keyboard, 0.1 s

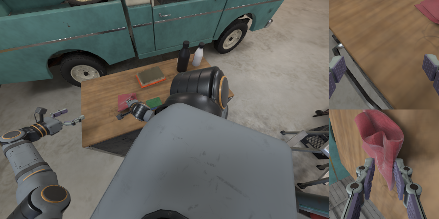R -212 582 341, -50 66 56, 33 74 -59, 29. L -495 550 266, 29 55 78, 94 -2 -34, 106. Camera 636, 0 88 47, 100 0 0

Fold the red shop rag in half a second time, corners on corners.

R> a3 r5 w3 k3 l1 z6 L> s1
